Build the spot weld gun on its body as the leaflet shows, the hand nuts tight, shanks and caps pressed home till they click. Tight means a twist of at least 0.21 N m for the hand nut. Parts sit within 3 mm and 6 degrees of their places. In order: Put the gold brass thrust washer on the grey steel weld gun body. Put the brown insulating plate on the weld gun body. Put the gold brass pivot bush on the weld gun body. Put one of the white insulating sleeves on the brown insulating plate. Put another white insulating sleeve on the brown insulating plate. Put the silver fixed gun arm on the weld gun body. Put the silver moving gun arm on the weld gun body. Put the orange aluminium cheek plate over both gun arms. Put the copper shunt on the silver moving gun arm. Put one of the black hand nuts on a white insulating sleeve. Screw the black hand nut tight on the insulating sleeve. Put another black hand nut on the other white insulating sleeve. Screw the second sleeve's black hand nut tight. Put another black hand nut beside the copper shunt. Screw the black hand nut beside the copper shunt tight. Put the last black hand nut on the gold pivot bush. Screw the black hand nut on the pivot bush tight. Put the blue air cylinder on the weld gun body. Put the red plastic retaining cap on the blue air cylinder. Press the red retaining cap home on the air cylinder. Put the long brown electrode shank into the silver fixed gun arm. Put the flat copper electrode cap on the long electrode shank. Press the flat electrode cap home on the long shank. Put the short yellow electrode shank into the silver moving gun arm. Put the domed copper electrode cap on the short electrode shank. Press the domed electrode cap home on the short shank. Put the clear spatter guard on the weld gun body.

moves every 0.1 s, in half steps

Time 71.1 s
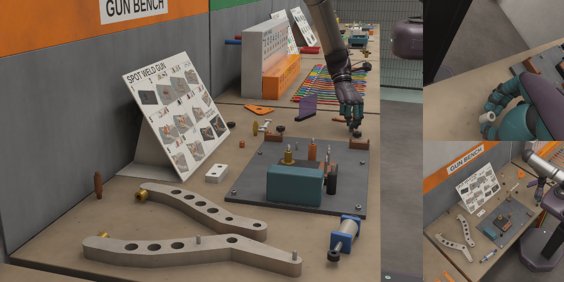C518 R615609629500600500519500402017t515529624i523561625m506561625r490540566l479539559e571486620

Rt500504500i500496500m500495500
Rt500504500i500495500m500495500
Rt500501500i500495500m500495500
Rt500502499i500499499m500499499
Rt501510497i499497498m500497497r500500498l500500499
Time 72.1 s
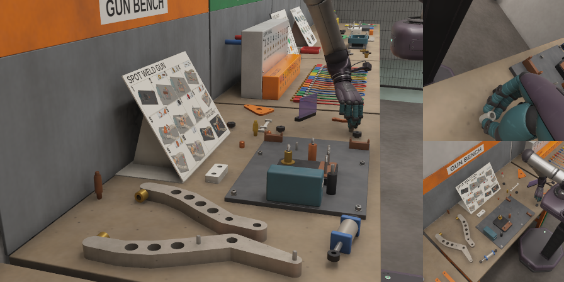C518 R615609629500600500519500402005t516536624i524556625m506556625r490540561l479540555e571486620

R503502499r500500497l500500498
Rt500514495l500500498
Rr500501497l500501498
hold
hold
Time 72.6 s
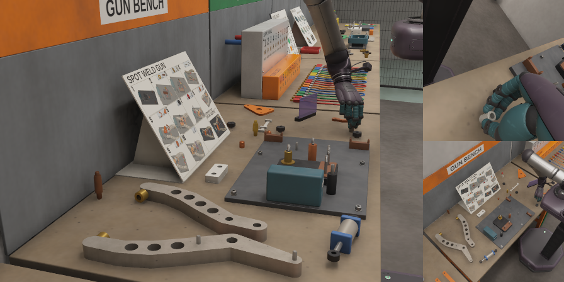C518 R615609629500600500519500402005t516535624i524556625m506555625r491541558l479540553e571486620

R501474498t499514495i498492497r499501499l500501498
R500450496
R493434482
R486434463r500501499
R473446433
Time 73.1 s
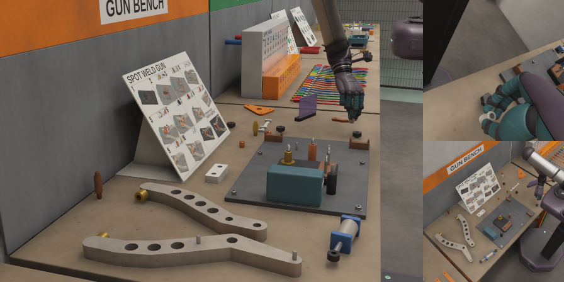C518 R614600625500600500519500402005t516535624i524556625m505555625r490542557l478541551e571478615

R462460409
R451468389
R447472378498500499500e510444393
R445472373
R445472373
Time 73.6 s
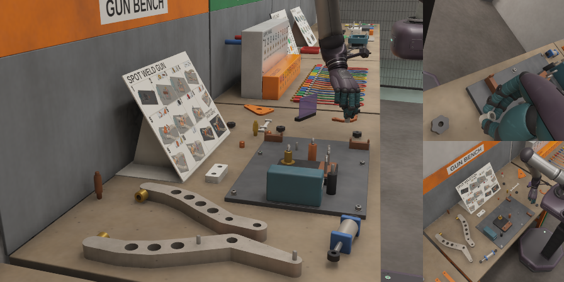C518 R605594605500600500520500402005t516535624i524556625m505555625r490542556l478541551e573466596

R445472371
R445472371
R445472371497500501500
R445472373t498514495m500493497r500501499l500501500
R443472372
